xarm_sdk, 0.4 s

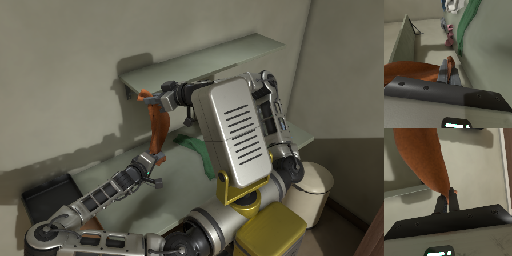R 433 23 391, 86 35 -38, -38 92 0, 6. L 406 18 162, 35 -90 -25, 21 34 -92, 4. Base. Camera -303 468 917, 61 -52 -60, -65 -76 0
right.set_servo_cartesian([432.6, 22.8, 391.0, 179.6, 67.8, -158.0])
right.set_gripper_position(49)
left.set_servo_cartesian([405.8, 17.5, 161.9, -105.5, 17.9, -163.8])
left.set_gripper_position(32)
base.move(0.0, 0.0, 0.0)

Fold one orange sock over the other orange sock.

right.set_servo_cartesian([432.4, 22.3, 391.2, 179.4, 67.9, -158.2])
right.set_gripper_position(35)
left.set_servo_cartesian([409.2, 13.9, 163.9, -102.5, -23.5, -157.2])
left.set_gripper_position(0)
